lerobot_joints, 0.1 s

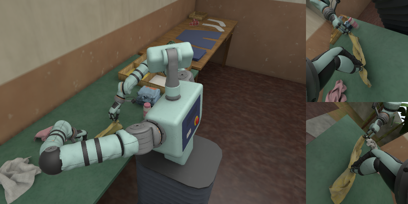R joints 84 56 -87 119 85 -43 24, 407 -40 135, 0 0 -100, 29 96 0, 0, tips 14 34 105, 18 43 106, 3 37 104. L joints 80 74 -88 107 135 -50 -47, 443 193 129, 1 0 -100, -2 100 0, 0, tips 10 -34 105, 18 -40 105, 3 -40 105. Torso joints 250. Base. Camera -245 737 1016, 37 -71 -60, -88 -47 2
{"right_j1.pos": 84.3, "right_j2.pos": 56.4, "right_j3.pos": -87.2, "right_j4.pos": 119.2, "right_j5.pos": 85.2, "right_j6.pos": -42.6, "right_j7.pos": 23.7, "right_grip.pos": 0, "right_thumb_x.pos": 13.5, "right_thumb_y.pos": 33.8, "right_thumb_z.pos": 105.1, "right_index_x.pos": 18.2, "right_index_y.pos": 42.5, "right_index_z.pos": 105.6, "right_middle_x.pos": 2.8, "right_middle_y.pos": 37.0, "right_middle_z.pos": 104.1, "left_j1.pos": 79.7, "left_j2.pos": 74.2, "left_j3.pos": -87.9, "left_j4.pos": 106.7, "left_j5.pos": 135.3, "left_j6.pos": -49.8, "left_j7.pos": -46.6, "left_grip.pos": 0, "left_thumb_x.pos": 10.5, "left_thumb_y.pos": -34.3, "left_thumb_z.pos": 104.8, "left_index_x.pos": 18.1, "left_index_y.pos": -39.5, "left_index_z.pos": 104.7, "left_middle_x.pos": 2.6, "left_middle_y.pos": -39.8, "left_middle_z.pos": 104.8, "t1.pos": 249.9, "forward.pos": 0.0, "left.pos": 0.0, "turn_left.pos": 0.0}

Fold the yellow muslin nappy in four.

{"right_j1.pos": 86.9, "right_j2.pos": 60.9, "right_j3.pos": -86.5, "right_j4.pos": 120.2, "right_j5.pos": 94.6, "right_j6.pos": -42.9, "right_j7.pos": 15.6, "right_grip.pos": 0, "right_thumb_x.pos": 16.6, "right_thumb_y.pos": 65.3, "right_thumb_z.pos": 88.2, "right_index_x.pos": 15.2, "right_index_y.pos": 21.4, "right_index_z.pos": 94.6, "right_middle_x.pos": 4.2, "right_middle_y.pos": 30.1, "right_middle_z.pos": 99.1, "left_j1.pos": 82.8, "left_j2.pos": 75.1, "left_j3.pos": -87.8, "left_j4.pos": 108.9, "left_j5.pos": 136.5, "left_j6.pos": -51.2, "left_j7.pos": -42.8, "left_grip.pos": 0, "left_thumb_x.pos": 16.4, "left_thumb_y.pos": -64.6, "left_thumb_z.pos": 88.2, "left_index_x.pos": 14.8, "left_index_y.pos": -21.0, "left_index_z.pos": 94.4, "left_middle_x.pos": 4.4, "left_middle_y.pos": -31.3, "left_middle_z.pos": 99.9, "t1.pos": 251.5, "forward.pos": 0.0, "left.pos": 0.2, "turn_left.pos": 0.0}
